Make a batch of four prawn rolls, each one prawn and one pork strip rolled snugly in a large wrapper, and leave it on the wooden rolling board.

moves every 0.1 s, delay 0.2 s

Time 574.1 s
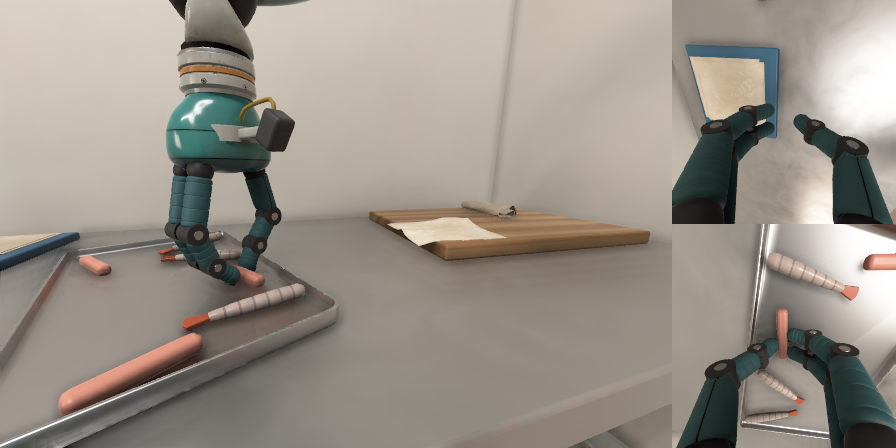C512 R475523308500600500442500419008t500486645i512511646m488510646e544436313 L394507298494598520529521406021t500520645i512481647m488482647e367451218 E482512

R510476506500505500500
R515480510500507500500
R520488512500509500500e522492497
R524494514500511500500
R526496514500511500500
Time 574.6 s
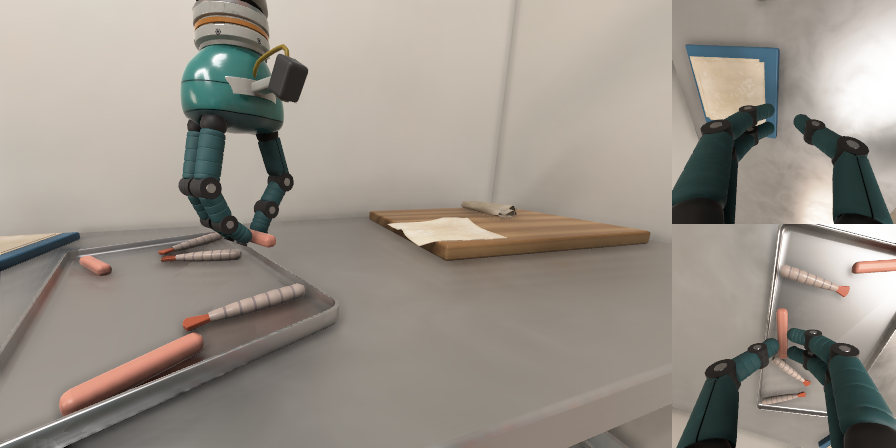C512 R480513312500600500435500424008t500486645i512511646m488510646e552431312 L394507298494598520529521407021t500520645i512481647m488482647e367451218 E482512

R525497515500510500500
R525498515500510499500e522498498
R525499515500509499500
R525500516500509500500
R527501516500510500500e524502496
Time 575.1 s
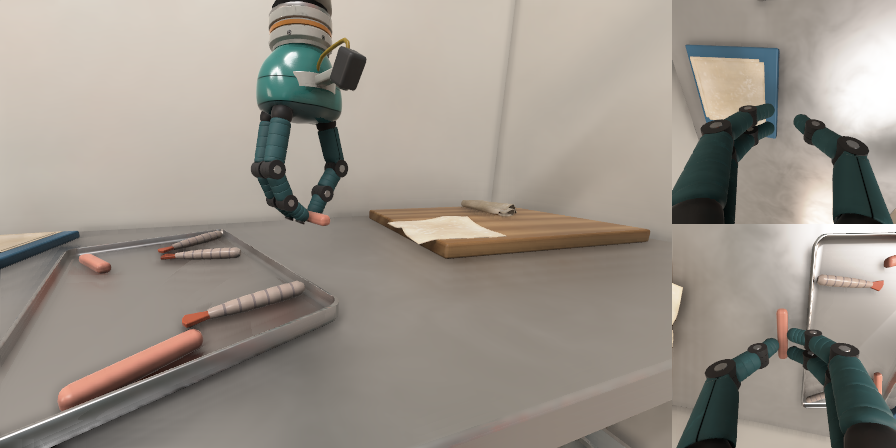C512 R494510320500600500421500438008t500486645i512511646m488510646e566430311 L394506298494598520529521407021t500520645i512481647m488482647e367450218 E482512

R528499516500510500500
R526499515500509500500
R524499514500509500500
R524500514500510499500e517501494
R524501515500510499500
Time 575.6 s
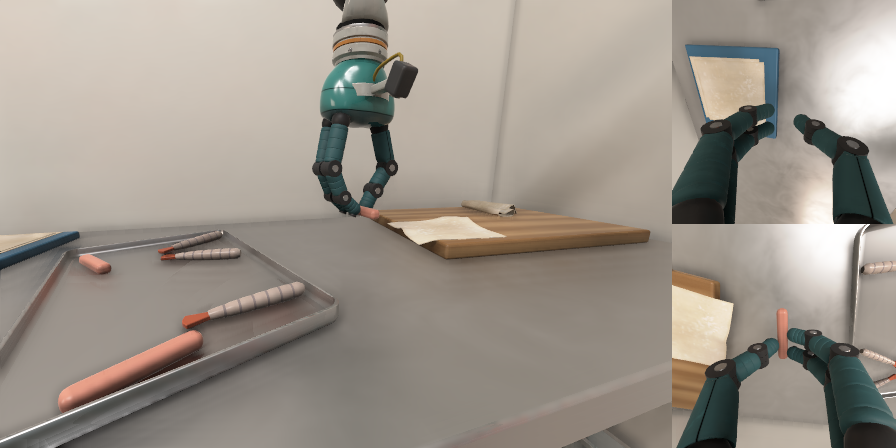C512 R509511328499600500411500453008t500486645i512511646m488510646e579432308 L394507298494598520529521406021t500520645i512481647m488482647e367451218 E482512

R525500516500511500500
R526500516500511500500
R527503515500510500500e516503494
R526505515500509500500
R525506514500508500500
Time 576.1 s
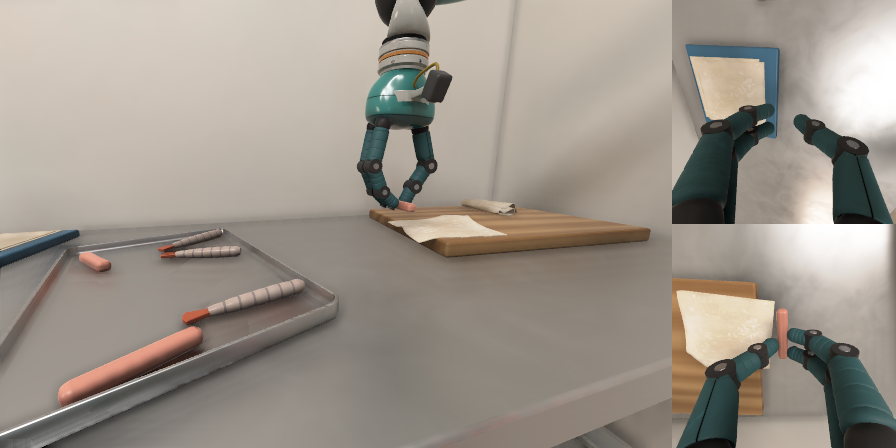C512 R523510337500600500404500472008t500486645i512511646m488510646e589433305 L394506298494598520529521406021t500520645i512481647m488482647e367450218 E482512

R525509512500507499500
R521510510500505499500
R514508507
R507505504501501500500
hold
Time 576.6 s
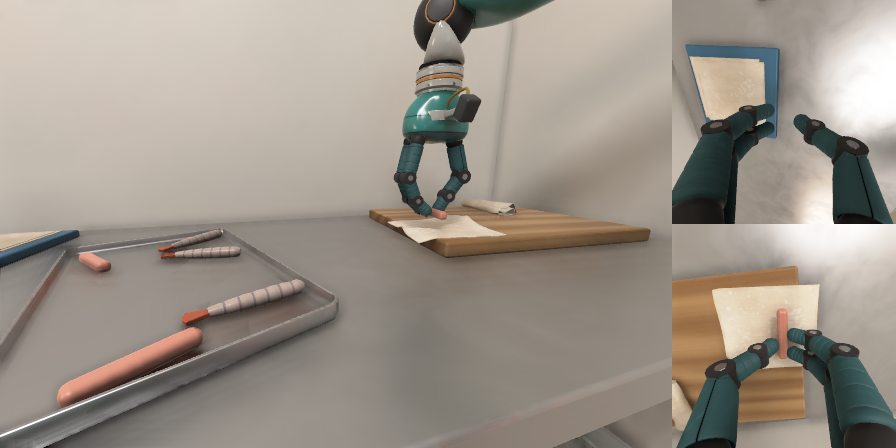C512 R535514343500600500401500484008t500486645i512511646m488510646e595437303 L394506298494598520529521406021t500520645i512481647m488482647e367451218 E482512

R500500500500500500500
hold
hold
R499501500
R499503500500499500500
R500505501500498500500
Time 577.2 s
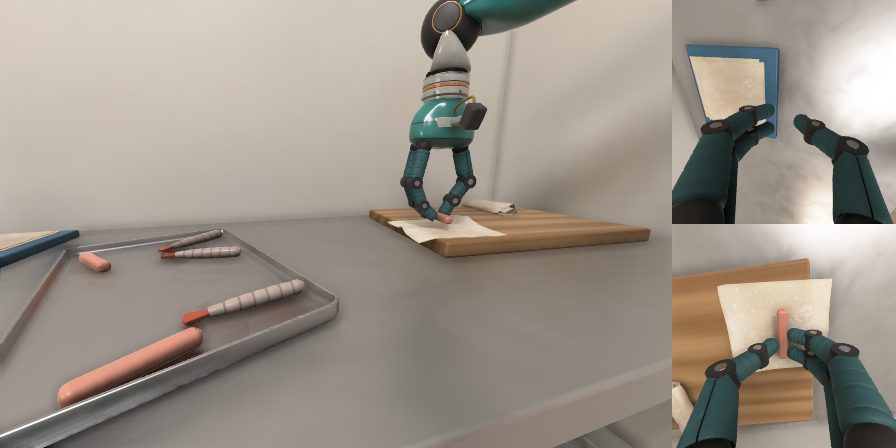C512 R536516344500600500401500485008t500486645i512511646m488510646e596437303 L394506298494598520529521406021t500520645i512481647m488482647e367451219 E482512

R500505501
R499504500
R499504499
R499502499500499500500e498497500
R500501500
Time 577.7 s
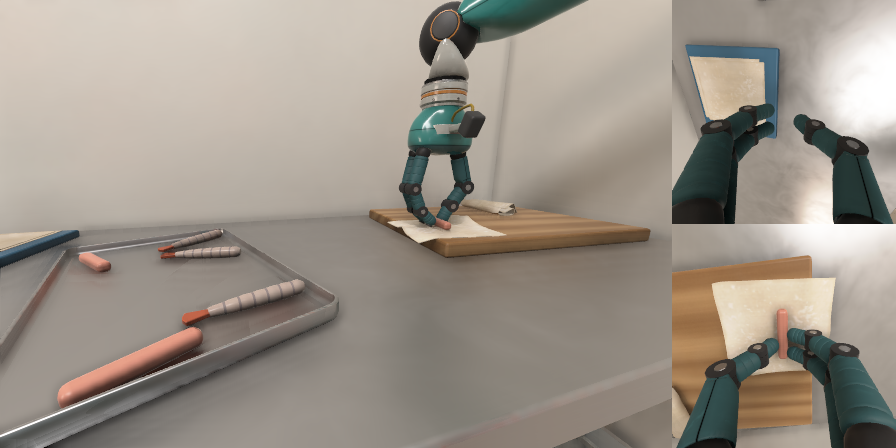C512 R536518344500600500401500483008t500486645i512511646m488510646e595438304 L394506298494598520529521406021t500520645i512481647m488482647e367451218 E482512

hold
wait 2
Rt500504499i500497499m500497499
Rt500501499i500500499m500500499
Rt500497500i500504500m500505500
Rt500495500i500506500m500507500
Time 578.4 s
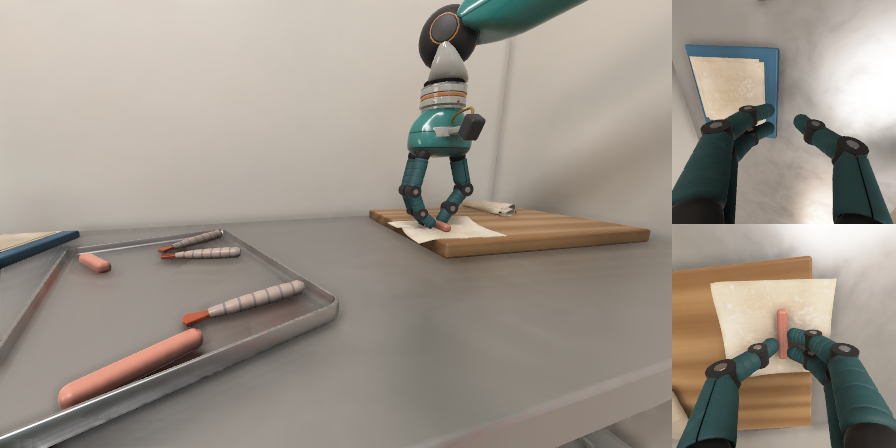C512 R536519344500600500402500483008t500486645i512512646m488511647e595438304 L394507298494598520529521406021t500520645i512481647m488482647e367451219 E482512

Ri500506500m500507500
Rt500495501
hold
Rt500497501
Rm500500501
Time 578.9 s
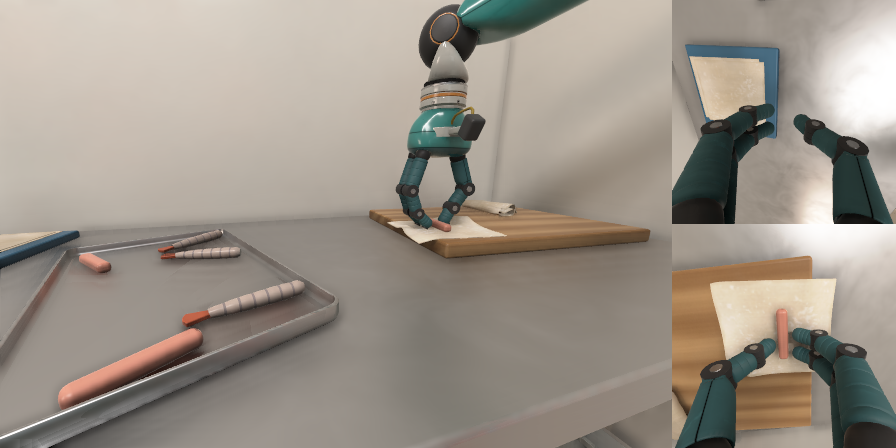C512 R536519344500600500402500483019t500482645i512518646m488518646e595438304 L394507298494598520529521406021t500520645i512481647m488482647e367451218 E482512

Rm500499500
hold
R500498500
R499493500
R496486499500499500500t500500499
R489482497500494500500t500501499
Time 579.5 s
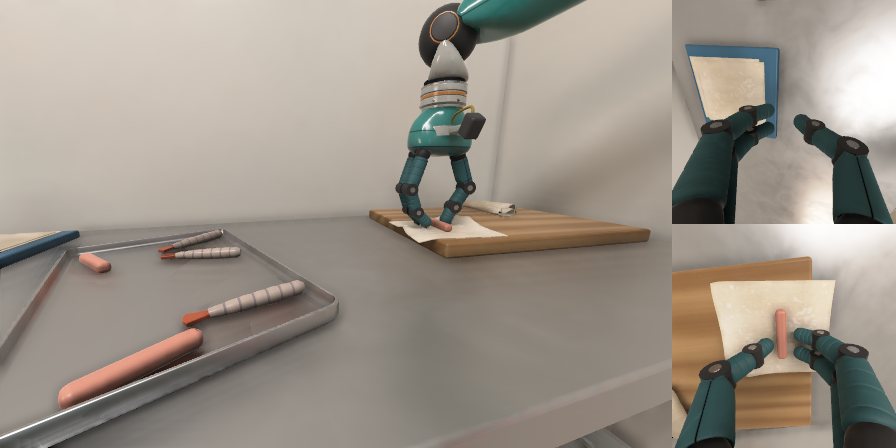C512 R536517344500600500402500483022t500479646i512519646m488518646e595437303 L394507298494598520529521406021t500520645i512481647m488482647e367451218 E482512

R486483497500492500500
R492491499500495500500t500501500
hold
R500500500
hold
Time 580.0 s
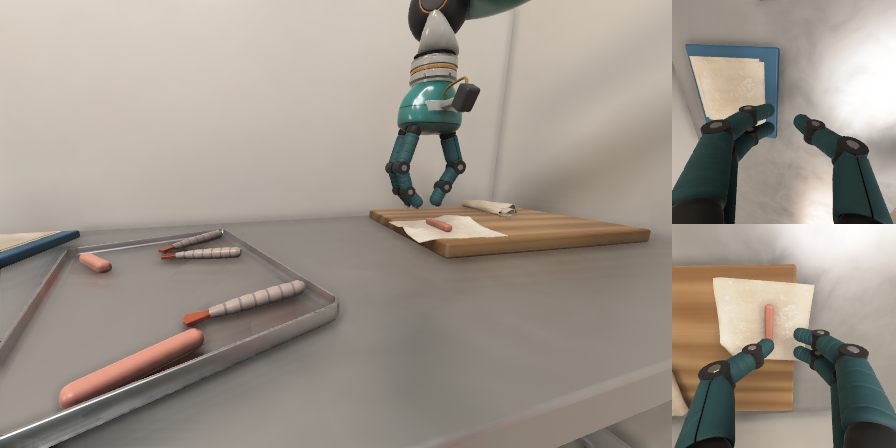C512 R532511343500600500403500474021t500481645i512519646m488518646e593435304 L394507298494598520529521406021t500520645i512481647m488482647e367451219 E482512

R495499498500498500500t500495500i500504500m500505500
R484496495500491500500
R475493492500485500500
R472493491500483500500e481493506
R472494490500482500500
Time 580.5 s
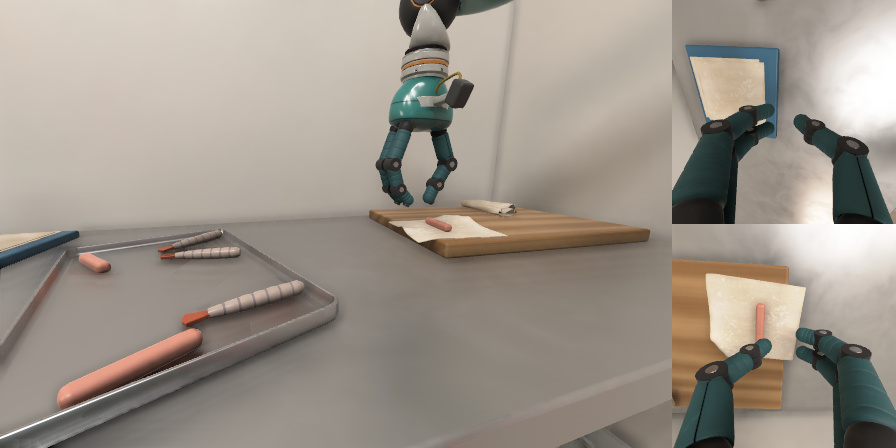C512 R527510342500600500406500466028t500477645i512521646m488522646e591435305 L394507298494598520529521406021t500520645i512481647m488482647e367451218 E482512

R472496491500482500500
R472499492500483500500
R471499493500483500500
R470499492500482500500e476497506
R471499491500483500500
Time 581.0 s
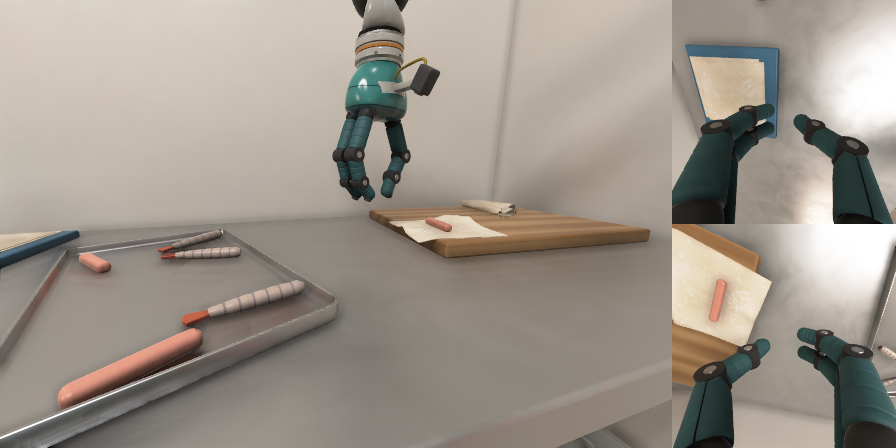C512 R509507337500600500425500434030t500476645i512522646m488523646e577433309 L394507298494598520529521406021t500520645i512481647m488482647e367451219 E482512

R472499491500483501500
R472501491500483501500
R471502492500483500500e474501504
R471502492500483500500
R472503491500483500500
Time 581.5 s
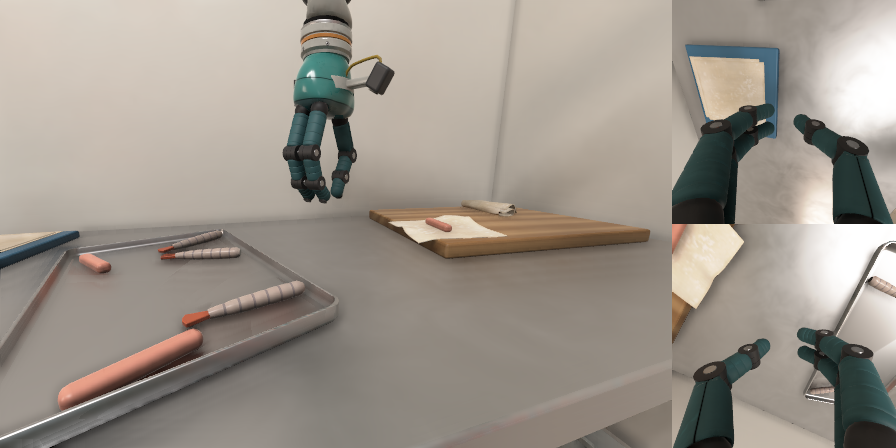C512 R495507332500600500448500414030t500476645i512522646m488523646e567433312 L394507298494598520529521406021t500520645i512481647m488482647e367451219 E482512

R472503491500483500500
R472503491500483501500e475503502
R472504491500483501500
R472506492500485500500
R472508492500486500500
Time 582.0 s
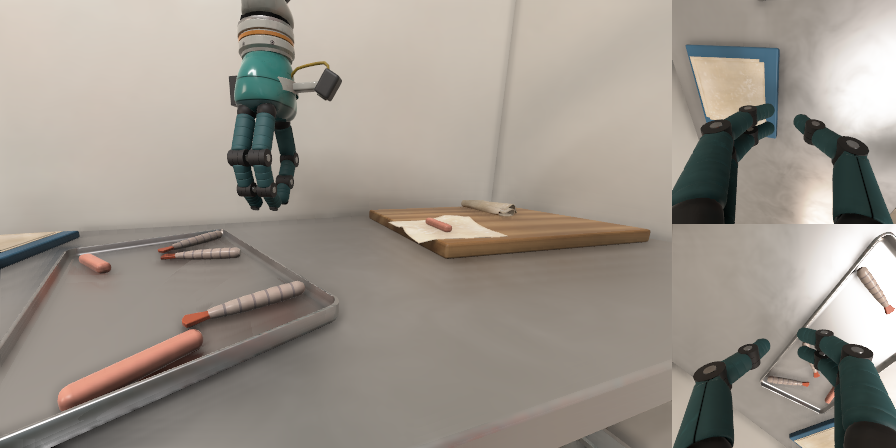C512 R477509327500600500482500402030t500476645i512522646m488523646e550435314 L394506298494598520529521407021t500520645i512481647m488482647e367450218 E482512

R473508491500486501500
R476512492500488500500e476507498
R480514493501491500500
R486513494501494501500
R492511496500497501500
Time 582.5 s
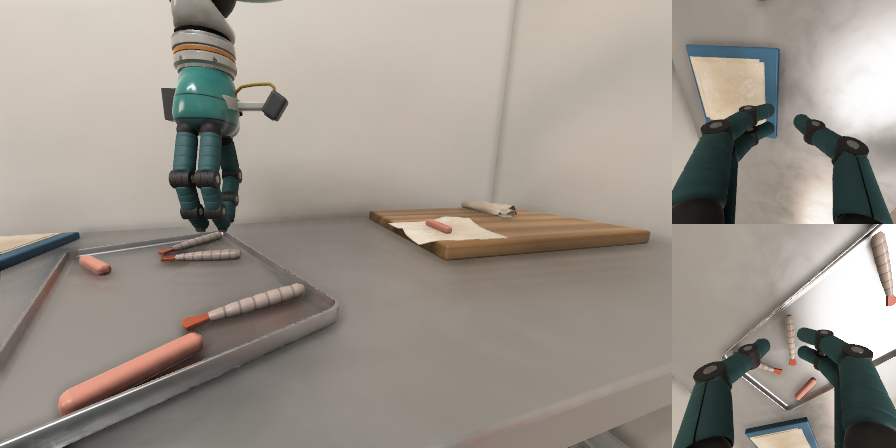C512 R464515322500600500506500400030t500476645i512522646m488523646e536441313 L394507298494598520529521407021t500520645i512481647m488482647e367451218 E482512

R497505498500499500500
R499501499
hold
hold
R501501500
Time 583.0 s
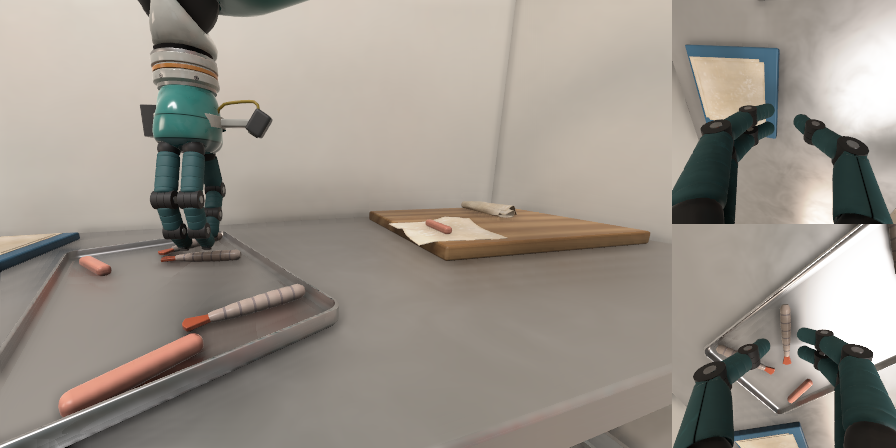C512 R461518321500600500509500400030t500476645i512522646m488523646e534443313 L394507298494598520529521406021t500520645i512481647m488482647e367451218 E482512

R502502499
R503504498500499500500
R504505499
R503506499
R503507499
R502507499
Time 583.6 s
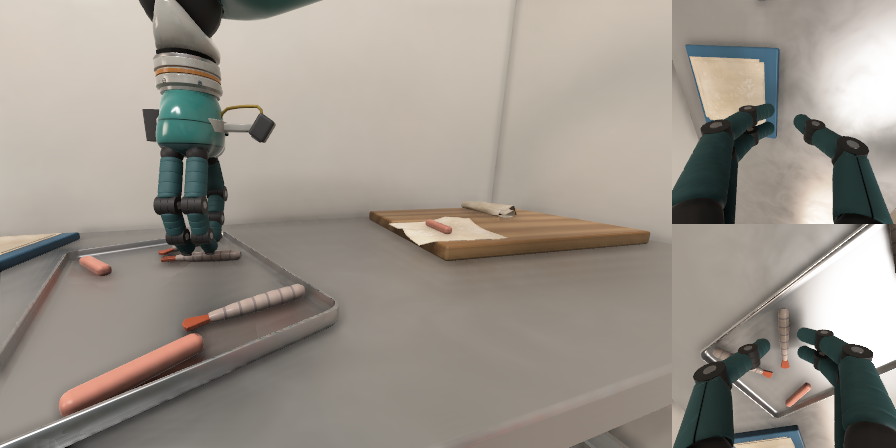C512 R463520321500600500510500401030t500476645i512522646m488523646e535443314 L394507298494598520529521406021t500520645i512481647m488482647e367451218 E482512

R501506499
R500505500
R500504500
hold
hold
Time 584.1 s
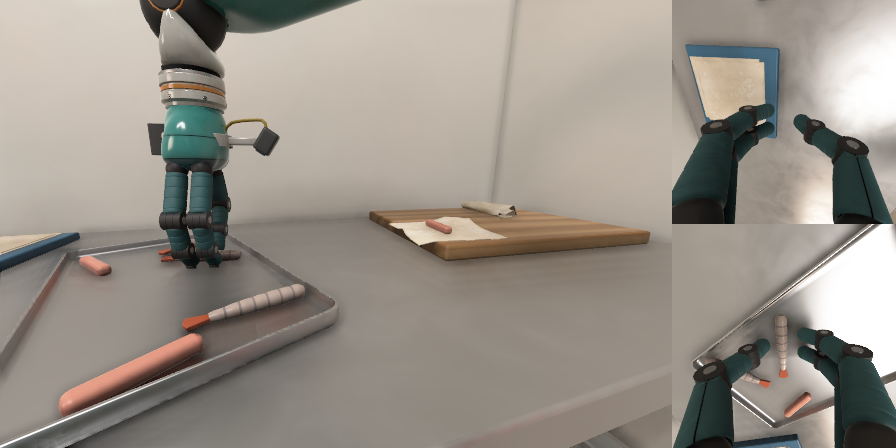C512 R463523320500600500510500400030t500476645i512522646m488523646e535445314 L394507298494598520529521406021t500520645i512481647m488482647e367451218 E482512

Rt500503500i500497500m500497500
Rt500504500m500496500
Ri500496500
Rt500504500i500496500m500496500
Rt500504500m500496500
Rt500504500i500496500m500496500
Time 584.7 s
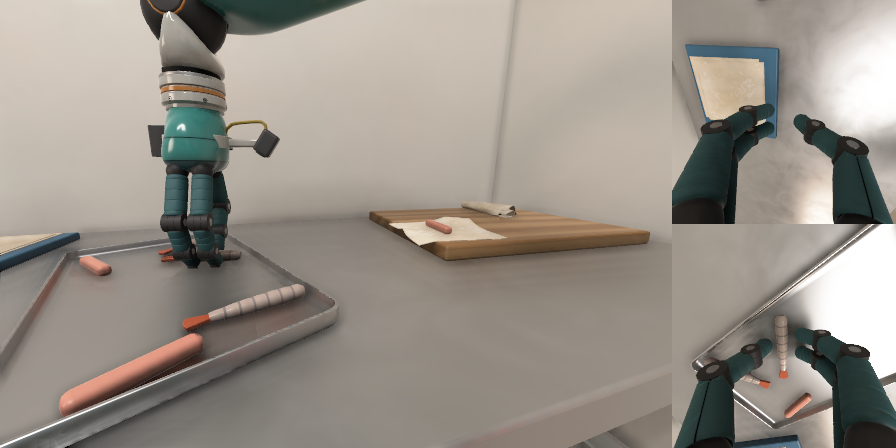C512 R463524320500600500510500400022t500479645i512519646m488519646e535445315 L394507298494598520529521406021t500520645i512481647m488482647e367451218 E482512

R500502500t500504500i500496500m500496500
Rt500504500m500496500
Rt500504500i500496500m500496500
Rt500504500m500496500
Rt500504500i500496500m500496500
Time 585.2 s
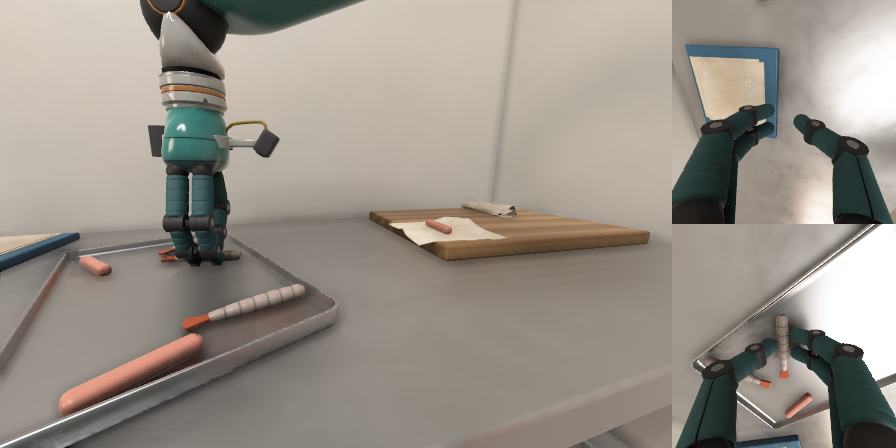C512 R463524320500600501510501400012t500484645i512514646m488513646e535445315 L394507298494598520529521406021t500520645i512481647m488482647e367451218 E482512

Rt500502500i500496500m500496500
R500502499499499500500t500501500i500501500m500500499
Rt500504498i500498499m500498499
R501499500t500505498
R501496499i500497499m500497499
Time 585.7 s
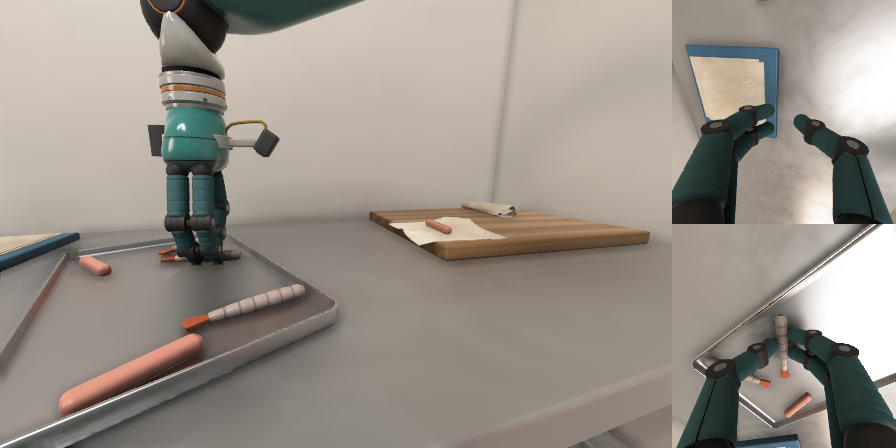C512 R463523320500600500511500401009t500485645i512512646m488512646e535445315 L394507298494598520529521406021t500520645i512481647m488482647e367451218 E482512

R500493500
R500493500i500496499e500494498
R500493500
R500493500
hold
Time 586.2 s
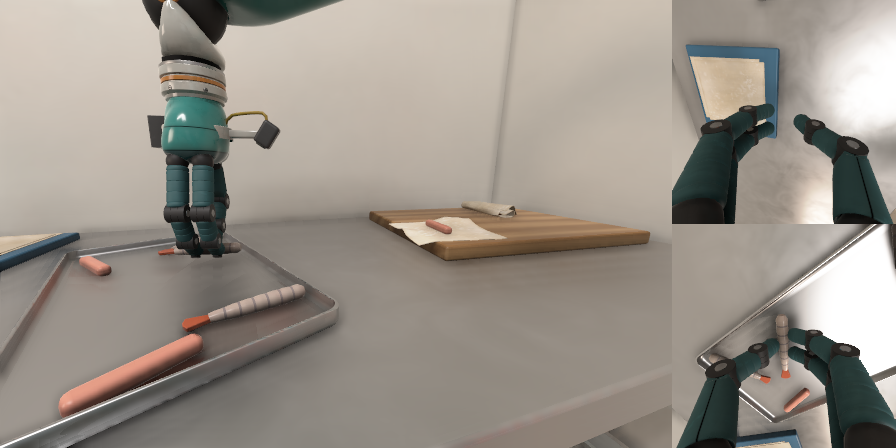C512 R464520320500600500511500401008t500486645i512512646m488512646e536443314 L394507298494598520529521407021t500520645i512481647m488482647e367451218 E482512

hold
R500500500
hold
R501499500
R502494500500502500500
R504488501500504500500
R512484503500508500500
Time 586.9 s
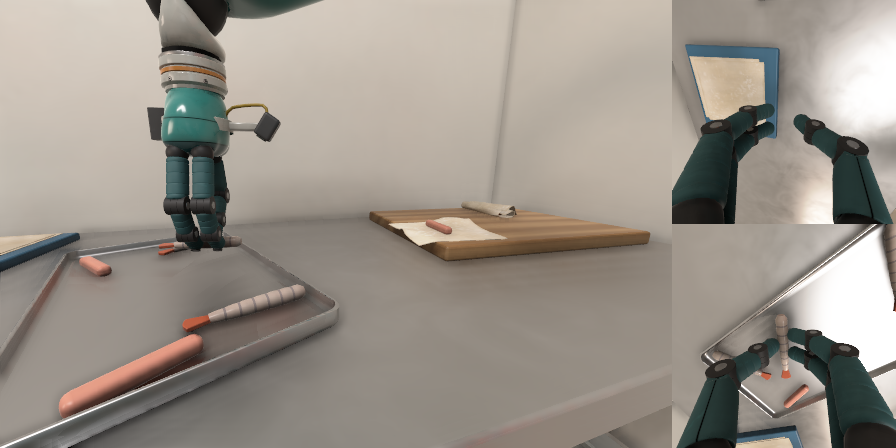C512 R464519320500600500510500401008t500486645i512512646m488512646e536443314 L394508298494598520529521406021t500520645i512481647m488482647e367451218 E482512

R520483506499512500500
R525487508498514500500e524489500
R527491509497515500500
R528494510497515500500
R528497509497515500500
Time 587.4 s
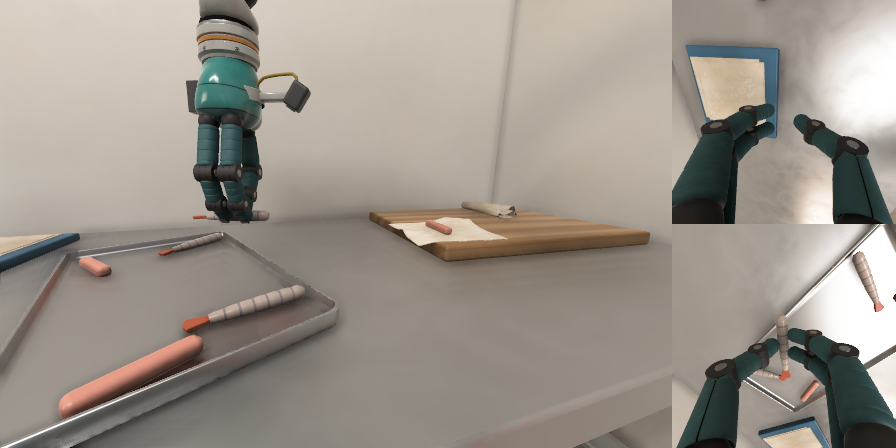C512 R473511323499600498490498401008t500486645i512512646m488512646e545438314 L394507298494598520529521406021t500520645i512481647m488482647e367451218 E482512

R528497509497516500500e527497498
R527498509497516501500
R527499509497516501500
R527499510497516501500
R529502509497517501500e527499496
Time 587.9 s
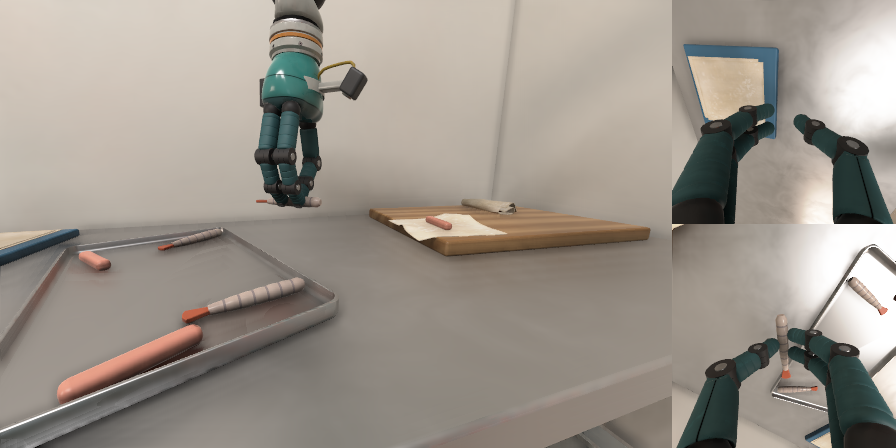C512 R489508328496600493461492408008t500486645i512512646m488512646e560435314 L394506298494598520529521406021t500520645i512481647m488482647e367451219 E482512

R530501508497517501500
R530499507497517502500
R530501507497517502500
R529499508497517502500
R529499508497516502500e528500489
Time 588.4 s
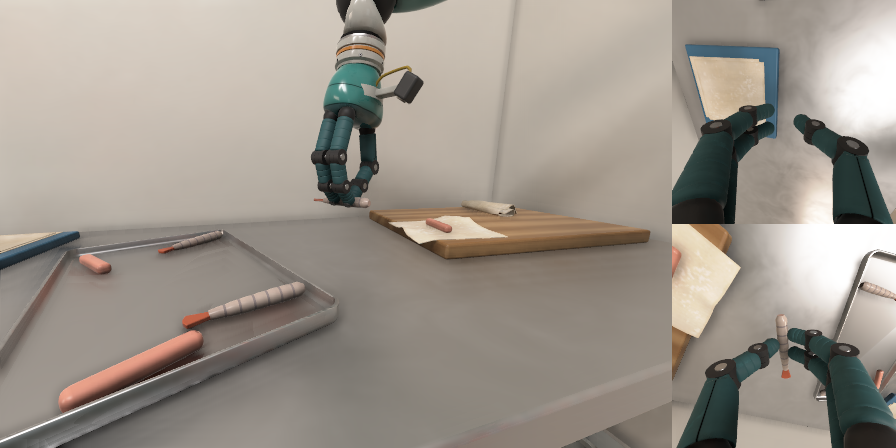C512 R507509333489599489432485429008t500486645i512512646m488512646e580437310 L394507298494598520529521406021t500520645i512481647m488482647e367451218 E482512

R529500507498516502500
R528501506498517503500
R530503506498517503500
R530502507498517504500
R529503507498517504500
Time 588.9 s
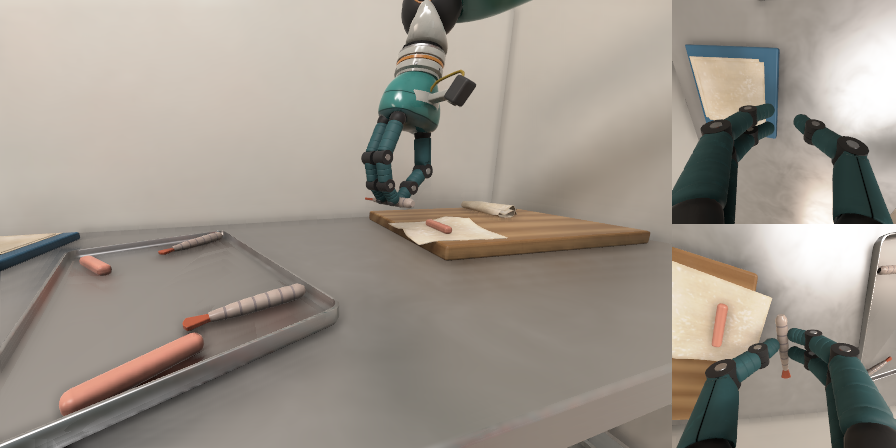C512 R523510337481598490413478455008t500486645i512512646m488512646e596439303 L394507298494598520529521406021t500520645i512481647m488482647e367451218 E482512

R528505506498516504500
R527507504499515504500
R525509504499513504500
R520511503499509502500
R513510503500505501500
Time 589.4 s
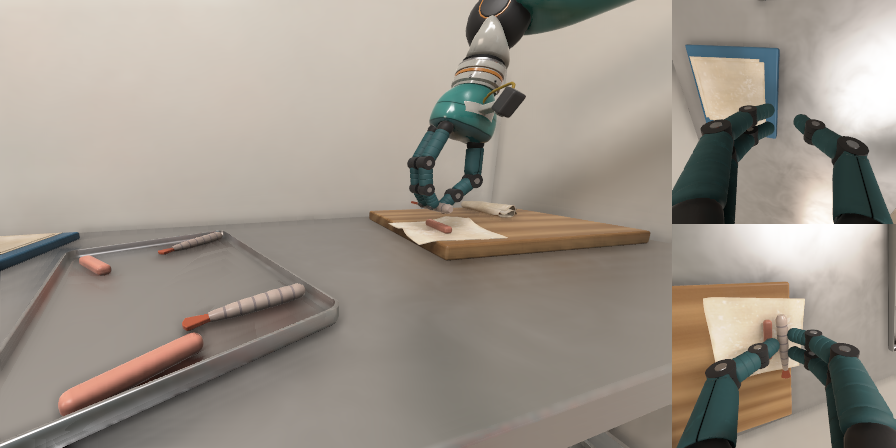C512 R538513340470595494406470483008t500486645i512512646m488512646e610444294 L394507298494598520529521406021t500520645i512481647m488482647e367451218 E482512

R506506501
hold
hold
R501501501
R502502502500500501500
R502503502500500502500
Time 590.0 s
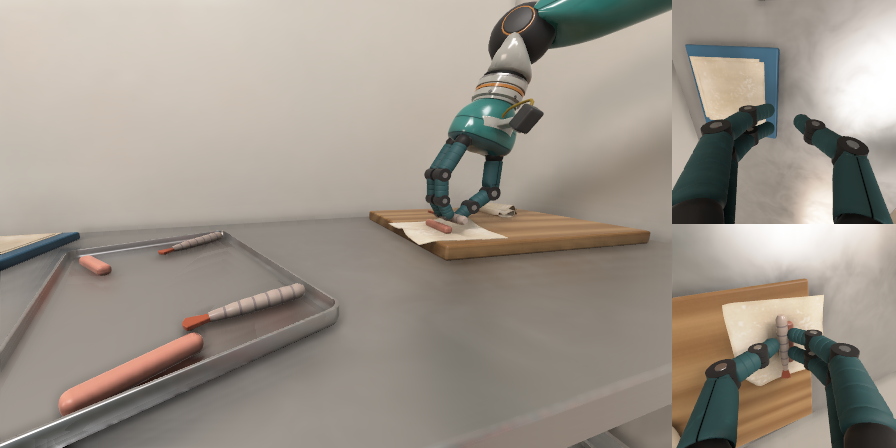C512 R541516340469595495406469487008t500486645i512512646m488511646e612445292 L394507298494598520529521406021t500520645i512481647m488482647e367451218 E482512

R501503502500500503500
R501504502
R501505502499501502500
R501504501499500502500
R501503500500500501500
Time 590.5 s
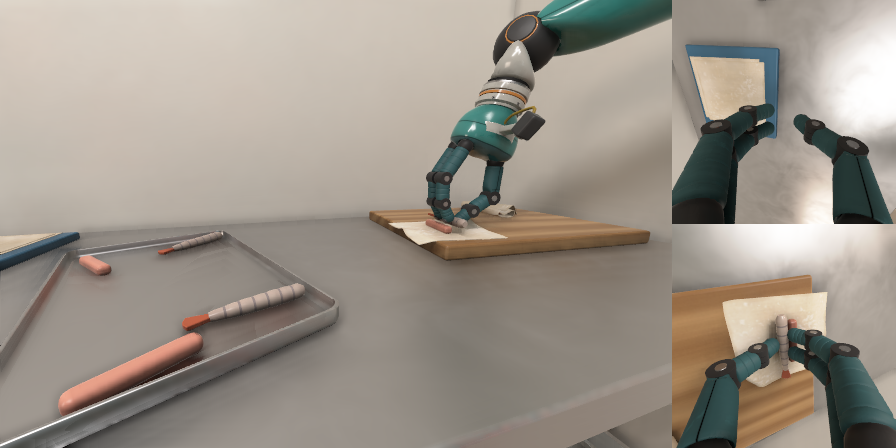C512 R542517341466594495407466487008t500486645i512512646m488511646e613446292 L394507298494598520529521406021t500520645i512481647m488482647e367451218 E482512

hold
hold
Rt500503499m500498500
Rt500501500i500499500m500499500
Rt500499500i500501500m500501500
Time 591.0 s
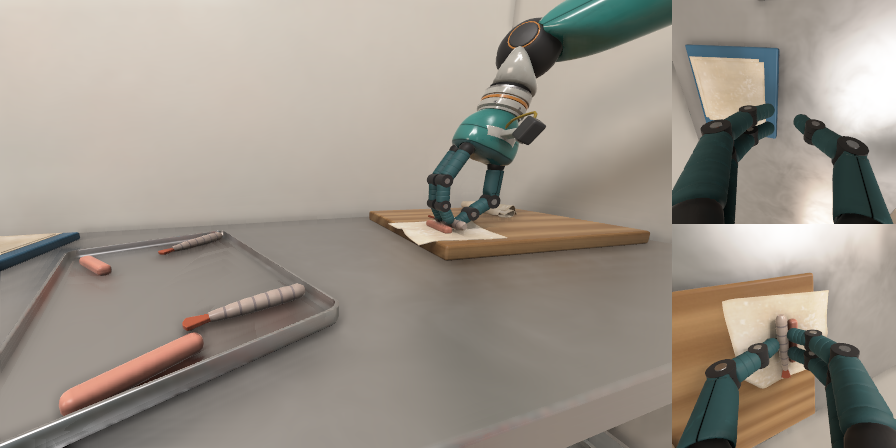C512 R542518342464593495408464488008t500486645i512511646m488511646e613446292 L394507298494598520529521406021t500520645i512481647m488482647e367451218 E482512

Rt500498500i500502500m500502500
Rt500498500i500503500m500503500
hold
Rt500498500m500502500
Ri500502500m500502500
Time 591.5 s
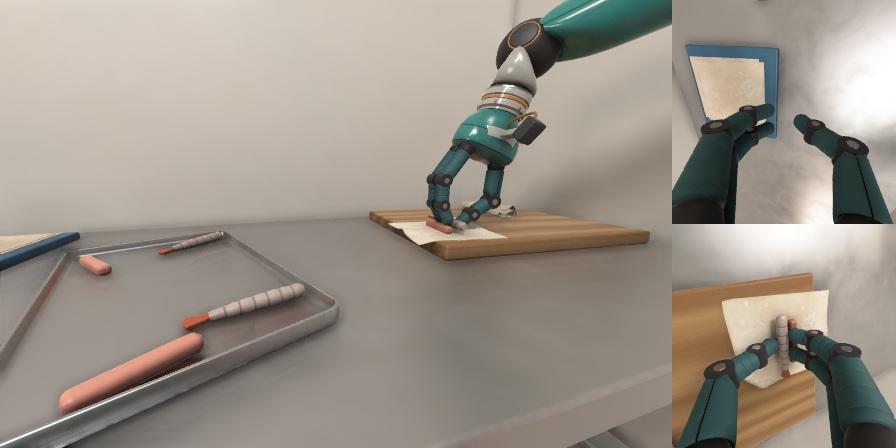C512 R542518342464593495408464488011t500485645i512513646m488512646e613446292 L394507298494598520529521406021t500520645i512481647m488482647e367451218 E482512

hold
hold
Ri500501501
Ri500501501
Rm500501501
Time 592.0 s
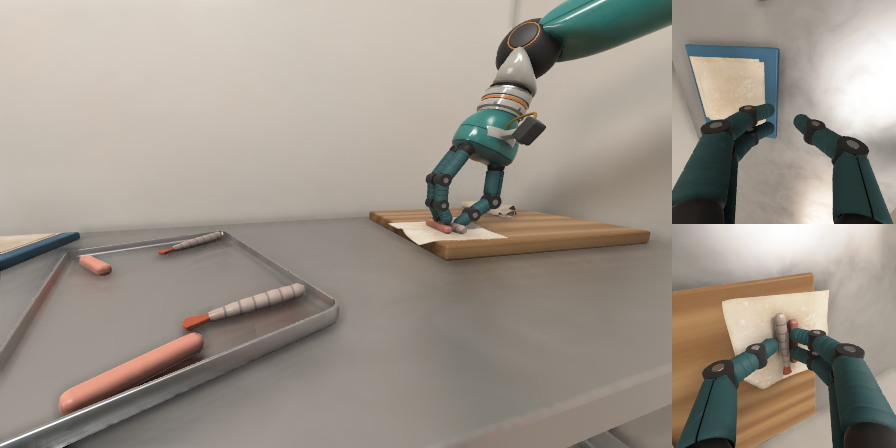C512 R542518342464593495408464488013t500485645i512515646m488514646e613446292 L394507298494598520529521406021t500520645i512481647m488482647e367451218 E482512

Rt500497501
R500501500m500499500
R500498499500500499500m500499500
R499494499500500497500
R496490499501500494500i500501500m500501500e493491503
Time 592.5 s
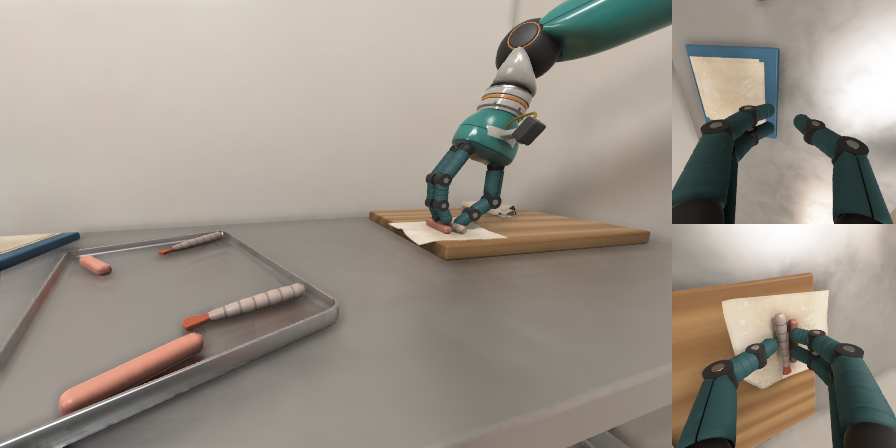C512 R542518342464593495408464488014t500484645i512515646m488515646e613446292 L394507298494598520529521406021t500520645i512481647m488482647e367451218 E482512

R493489499501499491500t500501500
R489491499502499488500t500501500
R487493500502500487500m500501500
R487496500502500486500
R487498500502500486500
